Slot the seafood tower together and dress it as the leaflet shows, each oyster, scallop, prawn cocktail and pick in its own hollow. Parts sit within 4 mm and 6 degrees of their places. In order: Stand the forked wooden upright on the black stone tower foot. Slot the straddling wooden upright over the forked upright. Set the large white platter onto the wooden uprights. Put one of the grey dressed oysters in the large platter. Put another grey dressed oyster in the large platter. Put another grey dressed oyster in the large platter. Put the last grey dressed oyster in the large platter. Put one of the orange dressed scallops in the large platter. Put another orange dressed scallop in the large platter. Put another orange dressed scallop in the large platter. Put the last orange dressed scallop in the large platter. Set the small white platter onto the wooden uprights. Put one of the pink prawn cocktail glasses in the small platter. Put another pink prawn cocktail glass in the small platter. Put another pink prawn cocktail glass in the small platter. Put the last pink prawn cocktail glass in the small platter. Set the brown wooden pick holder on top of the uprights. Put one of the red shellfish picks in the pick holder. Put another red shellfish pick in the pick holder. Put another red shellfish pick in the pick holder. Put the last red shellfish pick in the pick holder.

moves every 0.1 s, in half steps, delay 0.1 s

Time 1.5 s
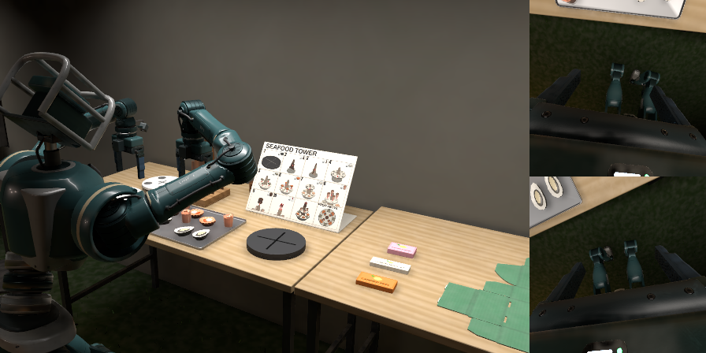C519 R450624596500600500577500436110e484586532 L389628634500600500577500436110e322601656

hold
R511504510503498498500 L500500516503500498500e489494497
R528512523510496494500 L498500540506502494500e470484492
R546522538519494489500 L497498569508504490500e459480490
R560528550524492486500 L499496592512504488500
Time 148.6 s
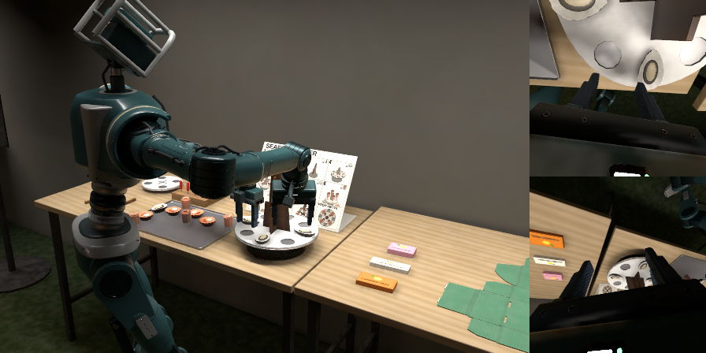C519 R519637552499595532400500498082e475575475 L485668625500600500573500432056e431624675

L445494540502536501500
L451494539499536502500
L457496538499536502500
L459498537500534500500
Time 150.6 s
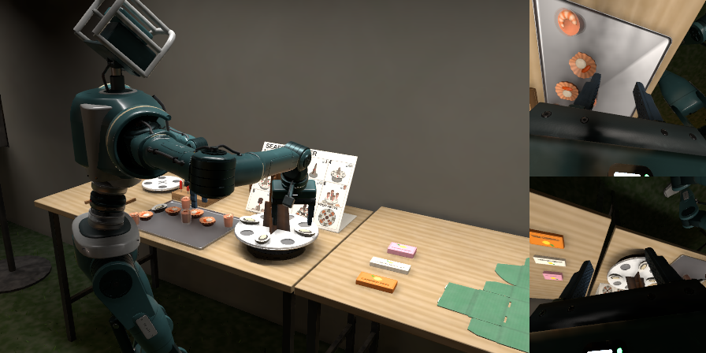C519 R519637552499595532400500498082e475574475 L440667666500600500449500414053e384604713

L459502537500536500500
L458502536500536500500
L458502539500536500500
L461502539500536500500
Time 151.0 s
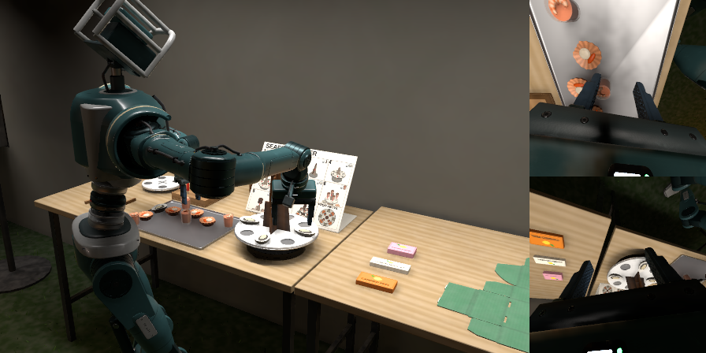C519 R519637552499595532400500498082e475574475 L431668675500600500428500431053e372597715

L463502535502534501500
L463502535502534501500
L464504538499536502500
L463504540499536502500
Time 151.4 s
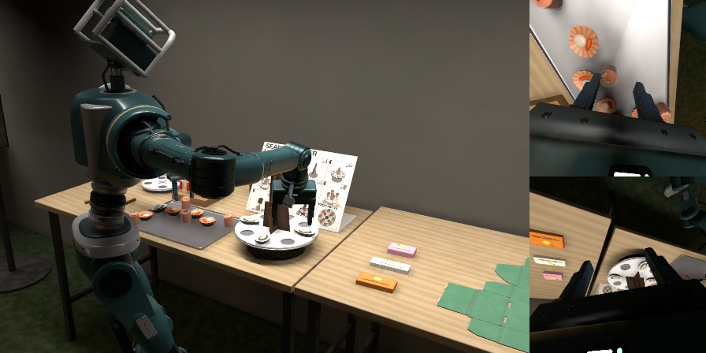C519 R519637552499595532400500498082e475574475 L423668683500600500412500452053e362589715

L463502540500536500500
L464502538500536500500
L462502537500534500500
L462502537500534500500
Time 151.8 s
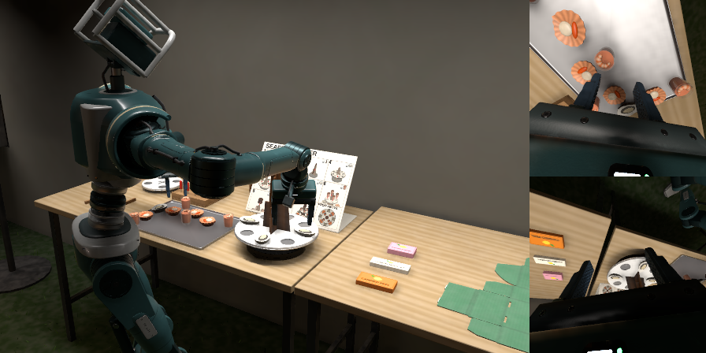C519 R519637552499595532400500498082e475574475 L415669691500600500403500477053e353582713

L459502537500536500500
L458502539500536500500
L461502539500536500500
L462502537500536500500
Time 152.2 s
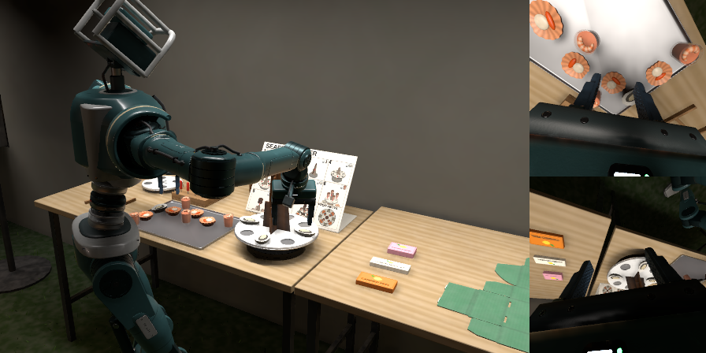C519 R519637552499595532400500498082e475574475 L406669700500600500400500504053e346574710

L464500538500534500500
L467498538500532500500
L478498524500520500500
hold
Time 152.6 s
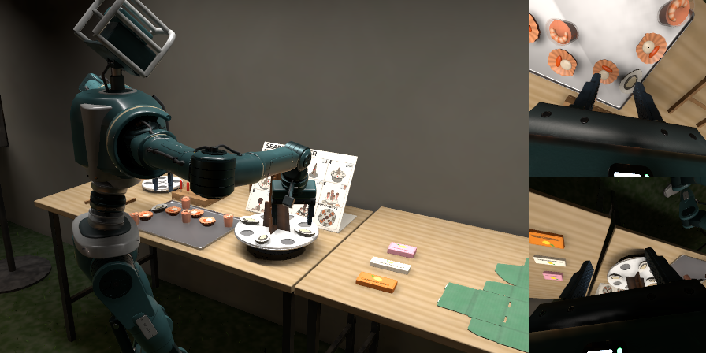C519 R519637552499595532400500498082e475574475 L399669708500600500404500528053e341568708

hold
hold
hold
L483502517500516500500e489496492
L467502533500532500500
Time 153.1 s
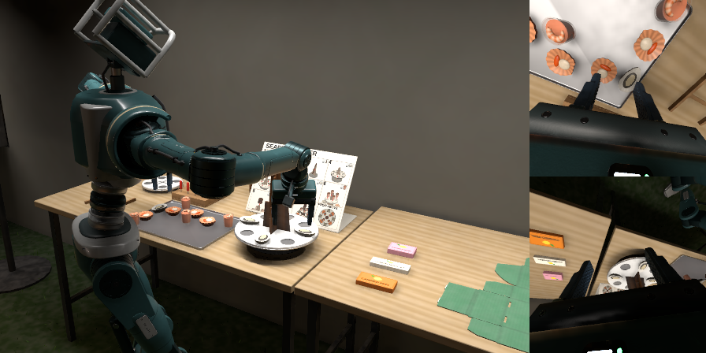C519 R519637552499595532400500498082e475574475 L399669708500600500405500530053e341567707

L465500536500534500500
L470500533500530500500
L477502526500522500500
L484502516500514500500
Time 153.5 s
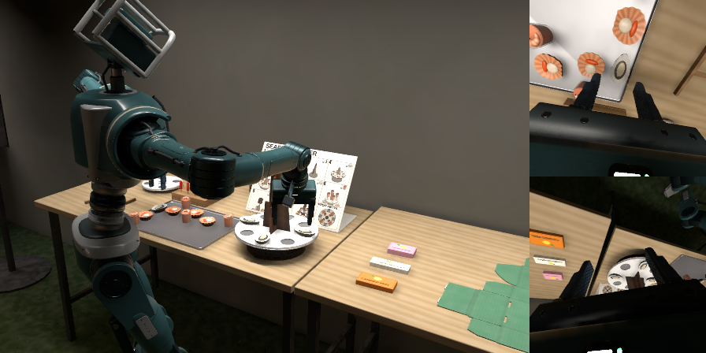C519 R519637552499595532400500498082e475575475 L392670716500600500415500552053e338564705

hold
L499500502500502500500
L500500500
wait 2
R500510500e500506500 L500510500e498512499
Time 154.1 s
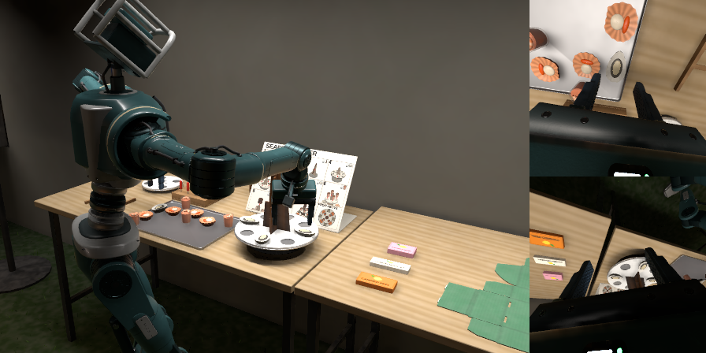C519 R519637552499595532400500498082e475575475 L390670717500600500417500556053e338563704

R500526500e500524500 L500526500e500528500
R500540500e500542500 L500540500e500542500
R500550500e500548500 L500550500e502548501
R500552500e500546500 L500552500e503550502
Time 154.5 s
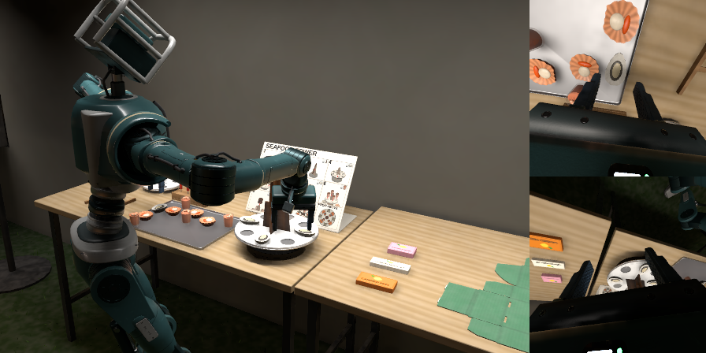C519 R518642552499595532400500498082e475580475 L390675717500600500417500556053e337568704

R500548500e500544500 L500548500e502546501
R500536500e500544500 L500536500e497540498
R500520500 L500520500
R500506500
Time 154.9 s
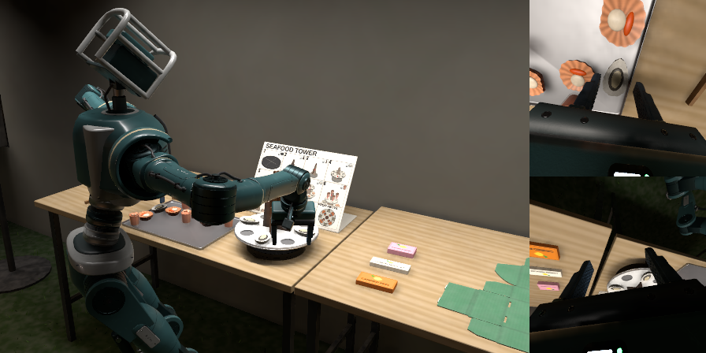C519 R519652552499595532400500498082e476590475 L390685718500600500417500556053e338579704

hold
hold
hold
hold
L502506501
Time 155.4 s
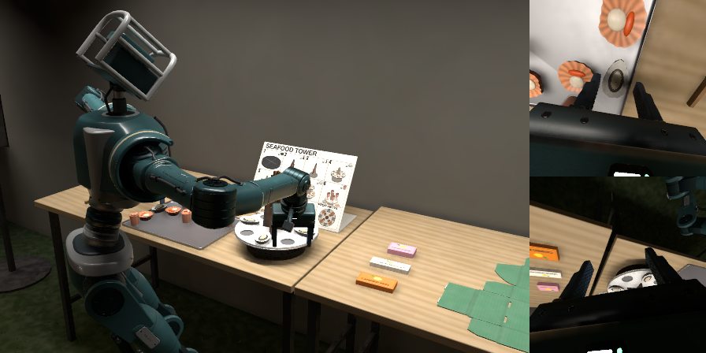C519 R519653552499595532400500498082e476590475 L390686718500600500417500556053e338579704

L502514501
L502522501
L503528502500498500500
L504528505
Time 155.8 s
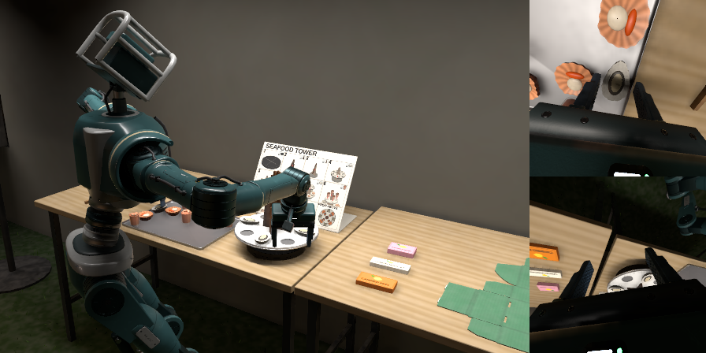C519 R519653552499595532400500498082e476590475 L390689718500600500417500556053e339581706

L504524508
L506516509
L508510510
L507506507
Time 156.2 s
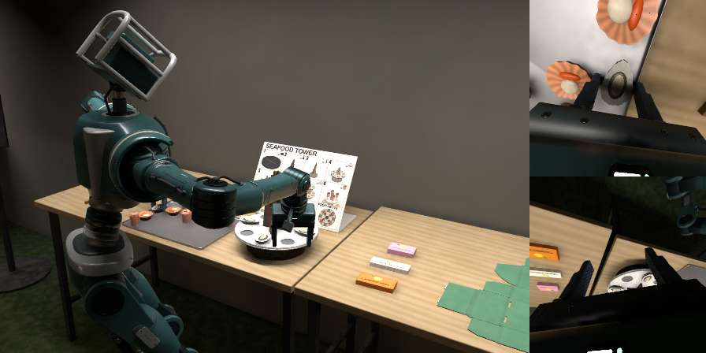C519 R519653552499595532400500498082e476590475 L392694719500600500417500555053e341584708

L505504506
hold
hold
hold
L502500501501500498497
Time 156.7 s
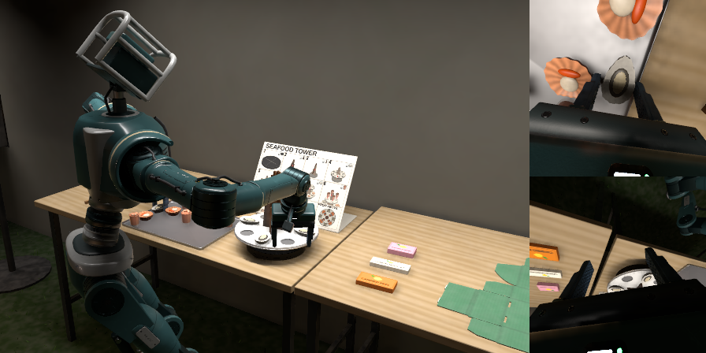C519 R519653552499595532400500498082e476590475 L393695720500600500417500555053e342585708

hold
L500502500500500500497
hold
L498500499500500500497
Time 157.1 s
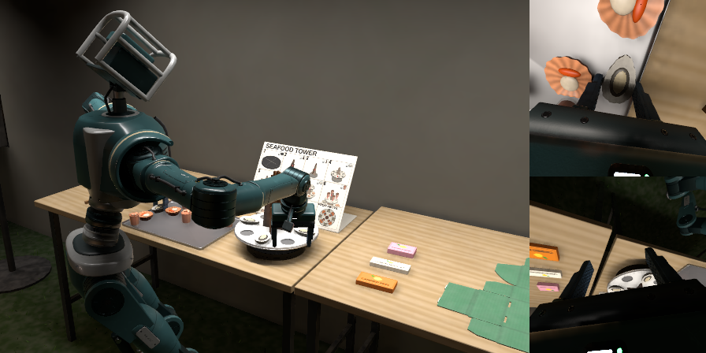C519 R519653552499595532400500498082e476590475 L393695721500600500416500555047e342585708

hold
L501500498500500500497
hold
L500500500
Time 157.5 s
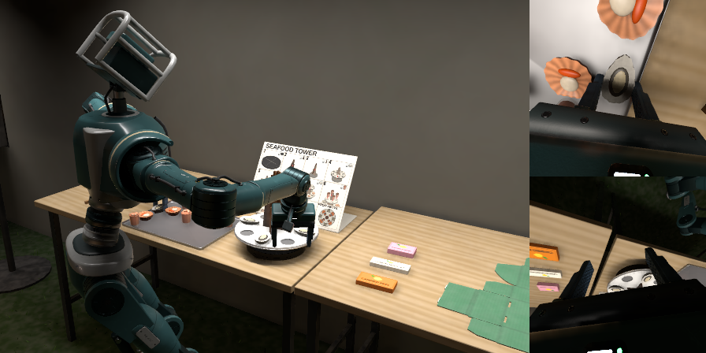C519 R519653552499595532400500498082e476590475 L393695720500600500416500555045e342585708

hold
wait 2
L500484500
L502464501
L504446501
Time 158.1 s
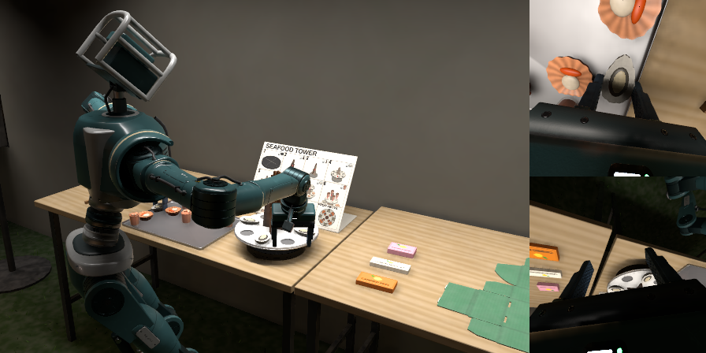C519 R519653552499595532400500498082e476590475 L393692720500600500416500555045e342585708

L508434498
L521430495e478484482
L537436489500498500500
L562452485
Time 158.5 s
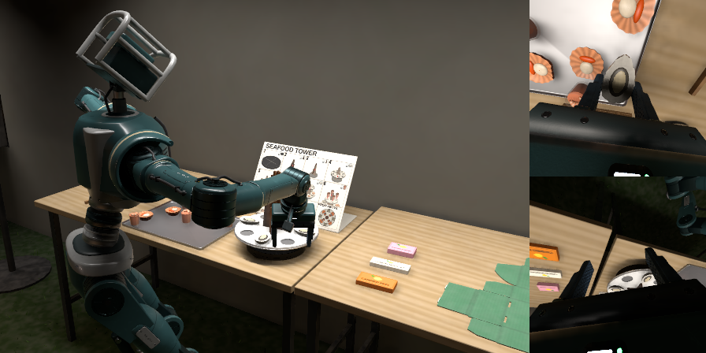C519 R519653552499595532400500498082e476590475 L396678720500600501416500555045e337579704

L584466481500498500500
L592476476500496500500
L590482475
L592488473500498500500
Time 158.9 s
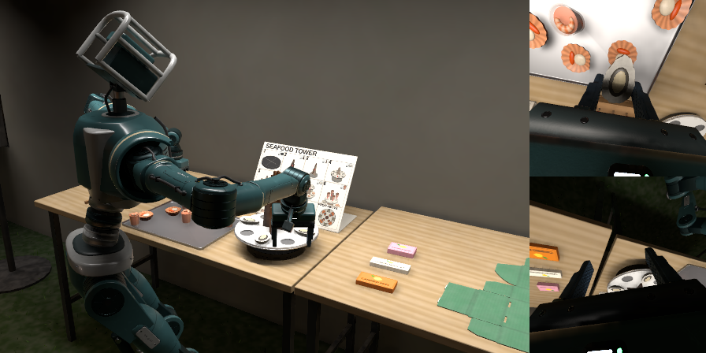C519 R519653552499595532400500498082e476590475 L414671715500600501415500553045e343586709

L594492473500496500500
L593496472
L590498472500498500500
L593498472498498499500
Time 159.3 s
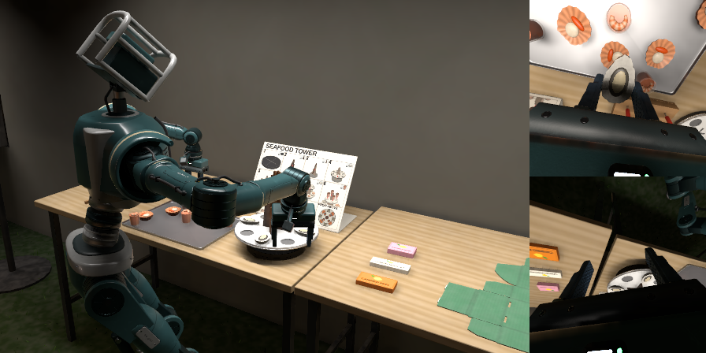C519 R519653552500595532400500498082e476590475 L434669709500600501414500551045e358599715

L594500470500496500500
L597500470
L597498470501498498500
L595496471
